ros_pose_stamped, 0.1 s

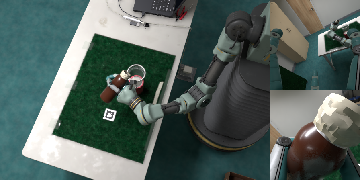R 320 -672 228, -47 -88 -4, -49 30 -82, 0, tips 0 -11 140, 5 1 140, -5 1 140. L 429 55 555, 16 -97 -16, -99 -16 -1, 142, tips 0 82 147, 71 -41 147, -71 -41 147. Camera 811 -389 1498, -35 -12 -93, -31 95 -1
right_pose: {position: {x: 0.3205, y: -0.6718, z: 0.2279}, orientation: {x: 0.044, y: -0.719, z: 0.590, w: 0.364}}
right_gripper: {position: 0.0000}
right_thumb: {thumb_x: 0.0000, thumb_y: -0.0114, thumb_z: 0.1400}
right_index: {index_x: 0.0048, index_y: 0.0011, index_z: 0.1404}
right_middle: {middle_x: -0.0047, middle_y: 0.0011, middle_z: 0.1399}
left_pose: {position: {x: 0.4290, y: 0.0549, z: 0.5550}, orientation: {x: 0.578, y: -0.497, z: 0.495, w: 0.417}}
left_gripper: {position: 0.1421}
left_thumb: {thumb_x: 0.0000, thumb_y: 0.0820, thumb_z: 0.1466}
left_index: {index_x: 0.0711, index_y: -0.0410, index_z: 0.1465}
left_middle: {middle_x: -0.0711, middle_y: -0.0410, middle_z: 0.1465}

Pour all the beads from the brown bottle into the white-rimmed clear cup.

right_pose: {position: {x: 0.3170, y: -0.6699, z: 0.2285}, orientation: {x: 0.023, y: -0.720, z: 0.597, w: 0.352}}
right_gripper: {position: 0.0181}
right_thumb: {thumb_x: 0.0000, thumb_y: 0.0046, thumb_z: 0.1312}
right_index: {index_x: -0.0231, index_y: -0.0100, index_z: 0.1164}
right_middle: {middle_x: 0.0213, middle_y: -0.0082, middle_z: 0.1198}
